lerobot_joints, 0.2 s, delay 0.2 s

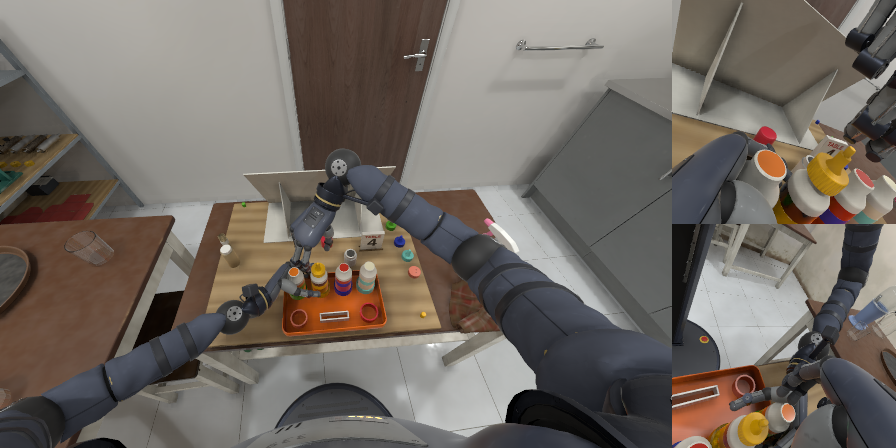R joints 54 14 -55 86 88 -97 -70, 445 12 200, 0 0 -100, -66 75 0, 55, tips 15 12 124, 23 82 126, 6 82 126, -10 40 67, -22 39 60. L joints 17 42 -62 100 104 3 10, 445 24 87, 2 -93 -35, -100 -2 0, 55, tips 15 -1 125, 21 -71 126, 4 -71 125, -12 -74 122, -27 -74 109. Torso joints 745. Base. Camera 127 -6 701, 63 -6 -77, -9 -100 0
{"right_j1.pos": 53.7, "right_j2.pos": 14.3, "right_j3.pos": -54.9, "right_j4.pos": 86.0, "right_j5.pos": 87.7, "right_j6.pos": -96.6, "right_j7.pos": -69.5, "right_grip.pos": 57, "right_thumb_x.pos": 15.2, "right_thumb_y.pos": 11.8, "right_thumb_z.pos": 124.4, "right_index_x.pos": 23.3, "right_index_y.pos": 82.1, "right_index_z.pos": 125.8, "right_middle_x.pos": 6.5, "right_middle_y.pos": 81.8, "right_middle_z.pos": 125.6, "right_ring_x.pos": -10.0, "right_ring_y.pos": 40.2, "right_ring_z.pos": 66.5, "right_little_x.pos": -21.5, "right_little_y.pos": 39.1, "right_little_z.pos": 60.0, "left_j1.pos": 16.8, "left_j2.pos": 42.4, "left_j3.pos": -62.3, "left_j4.pos": 100.2, "left_j5.pos": 104.4, "left_j6.pos": 3.3, "left_j7.pos": 9.5, "left_grip.pos": 57, "left_thumb_x.pos": 15.4, "left_thumb_y.pos": -1.1, "left_thumb_z.pos": 124.6, "left_index_x.pos": 21.3, "left_index_y.pos": -71.5, "left_index_z.pos": 125.6, "left_middle_x.pos": 4.3, "left_middle_y.pos": -71.2, "left_middle_z.pos": 125.4, "left_ring_x.pos": -12.2, "left_ring_y.pos": -73.5, "left_ring_z.pos": 122.0, "left_little_x.pos": -27.3, "left_little_y.pos": -74.1, "left_little_z.pos": 109.3, "t1.pos": 744.7, "forward.pos": 0.0, "left.pos": 0.0, "turn_left.pos": 0.0}

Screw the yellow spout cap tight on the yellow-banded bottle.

{"right_j1.pos": 53.8, "right_j2.pos": 14.3, "right_j3.pos": -55.0, "right_j4.pos": 86.0, "right_j5.pos": 87.7, "right_j6.pos": -96.6, "right_j7.pos": -69.4, "right_grip.pos": 58, "right_thumb_x.pos": 15.4, "right_thumb_y.pos": 11.4, "right_thumb_z.pos": 124.4, "right_index_x.pos": 23.3, "right_index_y.pos": 81.9, "right_index_z.pos": 125.8, "right_middle_x.pos": 6.5, "right_middle_y.pos": 81.6, "right_middle_z.pos": 125.5, "right_ring_x.pos": -10.1, "right_ring_y.pos": 40.2, "right_ring_z.pos": 66.7, "right_little_x.pos": -21.2, "right_little_y.pos": 39.9, "right_little_z.pos": 59.5, "left_j1.pos": 16.8, "left_j2.pos": 42.3, "left_j3.pos": -62.3, "left_j4.pos": 100.2, "left_j5.pos": 104.4, "left_j6.pos": 3.3, "left_j7.pos": 9.5, "left_grip.pos": 50, "left_thumb_x.pos": 15.4, "left_thumb_y.pos": -8.1, "left_thumb_z.pos": 124.6, "left_index_x.pos": 20.8, "left_index_y.pos": -67.2, "left_index_z.pos": 124.5, "left_middle_x.pos": 4.3, "left_middle_y.pos": -68.0, "left_middle_z.pos": 125.5, "left_ring_x.pos": -12.2, "left_ring_y.pos": -65.4, "left_ring_z.pos": 122.0, "left_little_x.pos": -27.4, "left_little_y.pos": -66.6, "left_little_z.pos": 109.4, "t1.pos": 744.7, "forward.pos": -0.2, "left.pos": 0.0, "turn_left.pos": 0.0}
